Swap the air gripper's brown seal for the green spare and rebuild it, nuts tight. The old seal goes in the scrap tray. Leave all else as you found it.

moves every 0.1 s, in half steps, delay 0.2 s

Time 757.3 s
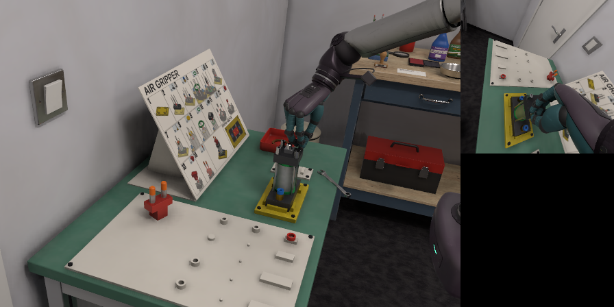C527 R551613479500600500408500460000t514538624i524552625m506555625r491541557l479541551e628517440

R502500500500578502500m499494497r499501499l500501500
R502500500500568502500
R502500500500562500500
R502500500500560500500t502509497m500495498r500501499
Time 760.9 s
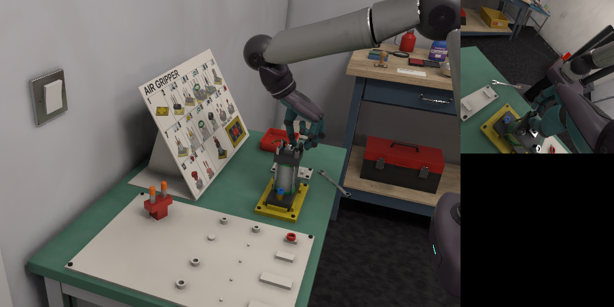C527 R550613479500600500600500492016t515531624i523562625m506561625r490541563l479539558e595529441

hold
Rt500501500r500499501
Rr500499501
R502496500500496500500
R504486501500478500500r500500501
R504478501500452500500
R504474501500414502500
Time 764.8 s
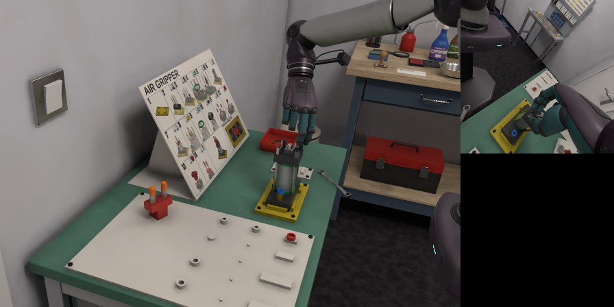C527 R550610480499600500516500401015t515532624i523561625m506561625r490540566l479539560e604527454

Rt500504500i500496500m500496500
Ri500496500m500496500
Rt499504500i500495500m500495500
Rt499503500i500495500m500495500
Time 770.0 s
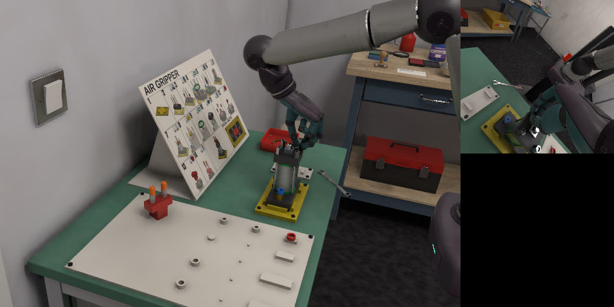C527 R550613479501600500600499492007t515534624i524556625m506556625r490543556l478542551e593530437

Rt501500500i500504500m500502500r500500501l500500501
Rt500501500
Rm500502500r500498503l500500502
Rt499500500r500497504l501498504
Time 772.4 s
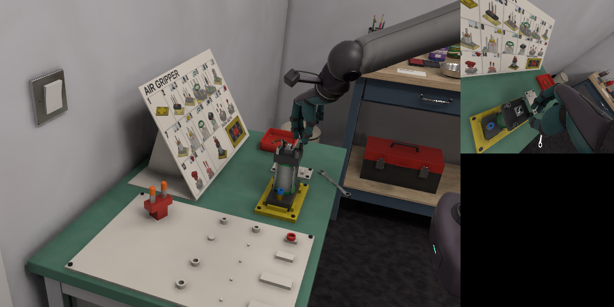C527 R550609479501600499456502590014t515532624i524561625m507561625r490540566l478539560e639515431

R504498502501426504500
R501498504501432504500
R501498504502434502500
R501496506502436502500
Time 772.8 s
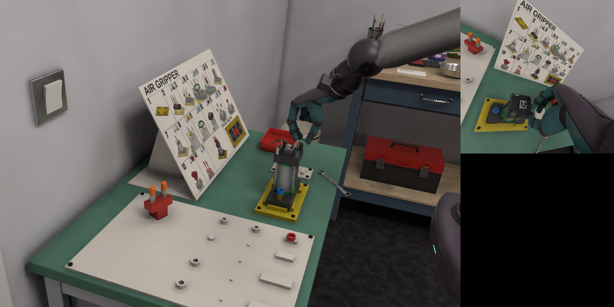C527 R551609479501600499422501562014t515532624i524561625m507561625r490540566l478539560e644515430

R501496504500436502500
R502498502500432502500
R500498502500426502500
R498496502499420504500
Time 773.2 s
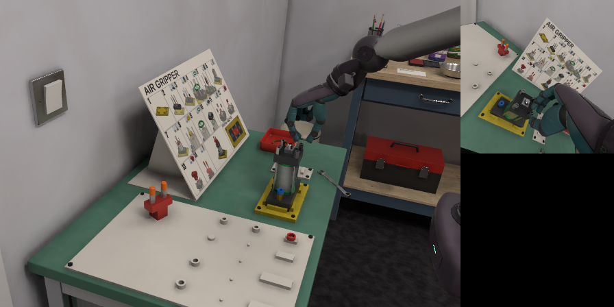C527 R551609479502600499405502532014t515532624i524561625m507561625r490540566l478539560e642515430

R498496502499410504500
R498496502499392504500
R498498502499372504500
R498498502499358504500
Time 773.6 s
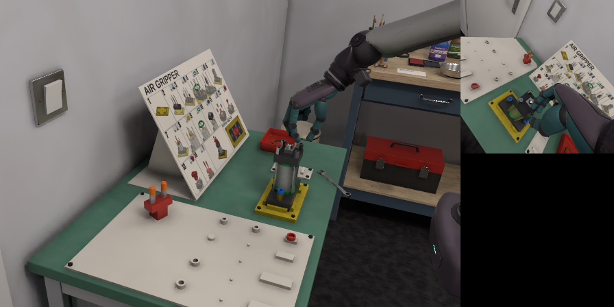C527 R551609479501600500401501485014t515532624i524561625m507561625r490540566l478539560e633515433

R500500502498352502500
R502500502498350502500
R502504502498348500500e393548563
R502510500498346500500
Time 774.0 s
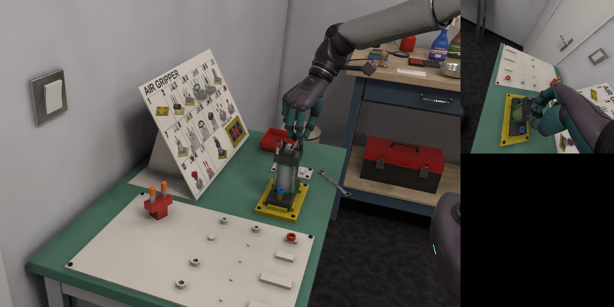C527 R550608480500600501441501419014t515532624i524561625m507561625r490540566l478539560e615520443

R502518500498354498500
R502524500498372498500
R502524500498400498500
R502516500500436498500
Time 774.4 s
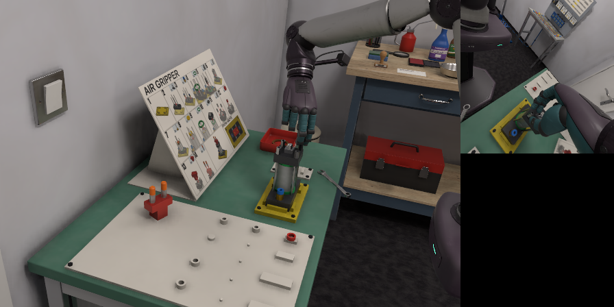C527 R550611480499600500516500401014t515532624i524561625m507561625r490540566l478539560e602527451

Rt500504500i500495500m500496500
hold
Rt500504500i500495500m500495500
Rt500504500i500494500m500495500
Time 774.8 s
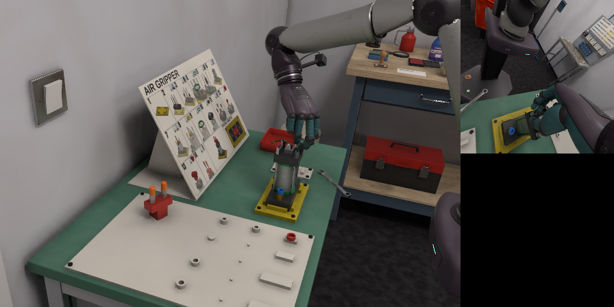C527 R550613480500600500543500410009t515535624i524558626m507559625r490540566l478539560e598529452

Rt500504500i500497500m500495500
Rt500502500i500500499m499500500
R502500500t500503499i499497499m499498499
Rt501507497i499495498m499497498r500501498l501500498
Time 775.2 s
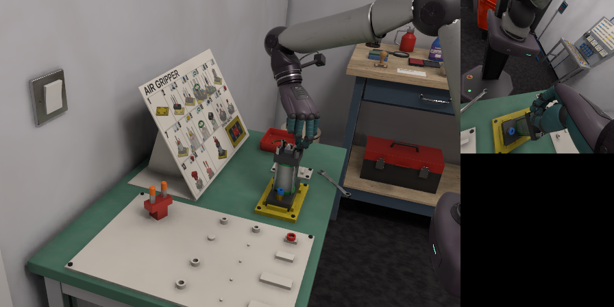C527 R550613480500600500543500410004t515537625i524556626m507556626r490540566l478539560e598529452

Rt501510496i498493498m500494497r500500497
Rl501500497
R502500498500516500500t501510497i498494498r500500497
R504500499500560500500i499494498r500500497l501500497e517488492
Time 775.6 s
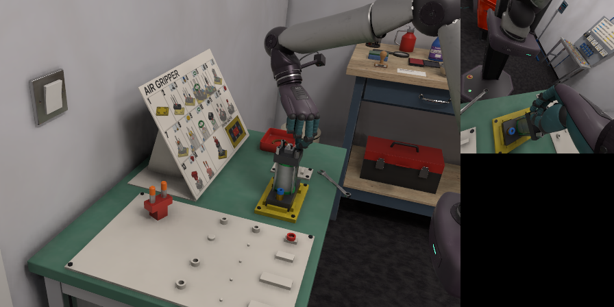C527 R550613480500600500543500410001t515539624i524554625m506555625r490540563l479539557e598530452

R504498501500604500500
R504498501500634500500r500500497l500500498
R504498501500648500500l500500498
R504498501498652502500
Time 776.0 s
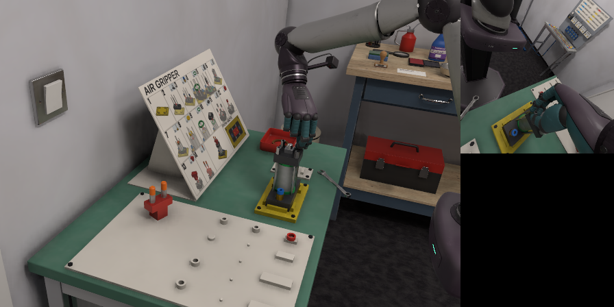C527 R550613480500600501501501400001t515538624i524554625m506554625r490540560l479539555e603526450

R502498500498652502500r500501498l500501498
R502498500500648502500
R502500500500638500500
R504506501498624500500r500501499l500501499
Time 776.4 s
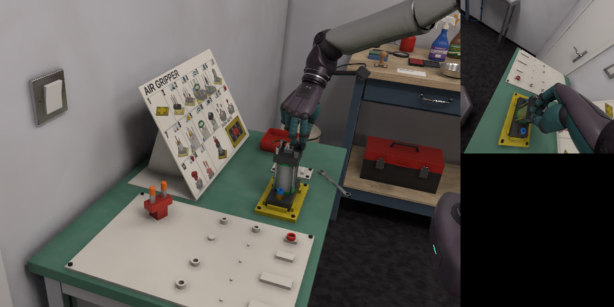C527 R550612480500600500427500431001t514538624i523551625m507557626r490541558l479540552e617519442

R504508501500608500500i500499500m498492496
R502502500500590500500
R502502502502578500500t499510496i499500500m500492496r499501499l500501499
R499502504502568500500
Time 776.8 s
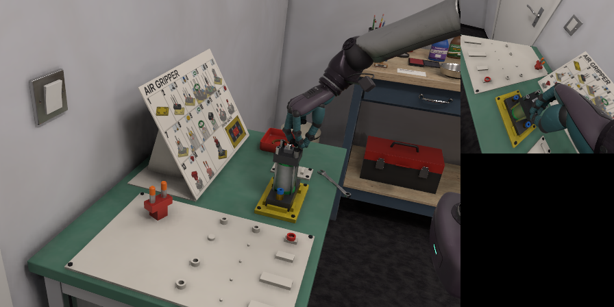C527 R551613479500600499401500487000t516539624i523550624m506557625r490541557l478541552e631516434

R499502504502562500500
R501502504502558500500
R502500502502556500500
R502500502502556500500t498509497i500499500m499493497r500501499
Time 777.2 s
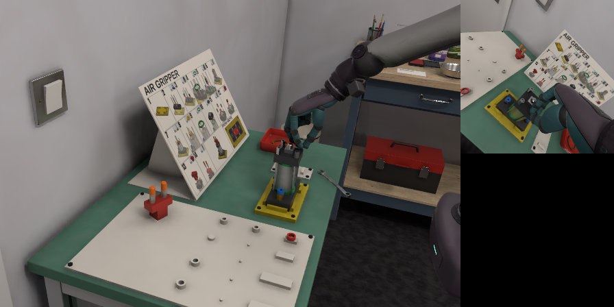C527 R551613479500600499403500523000t516539624i523551624m507557625r490542556l478542551e638515431

R500500502500556500500
R500502502500556500500
R499502504500556500500m499491496
R501500504502556498500
